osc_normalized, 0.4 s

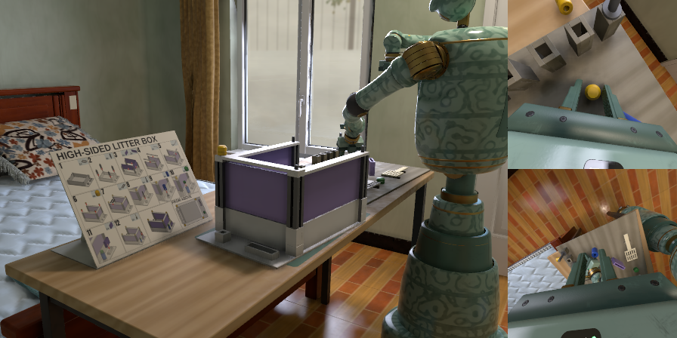R 481 -234 1134, 0 0 -100, -100 0 0, 24. L 575 -61 806, 41 -29 -87, -57 -82 0, 37. Base. Camera -766 1626 1265, 75 -62 -23, -64 -77 0

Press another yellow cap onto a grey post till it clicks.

[0.000, 0.000, 0.000, 0.000, 0.000, 0.000, 0.56, -0.003, 0.000, 0.000, 0.000, 0.000, 0.000, 0.99, 0.000, 0.000, 0.000]
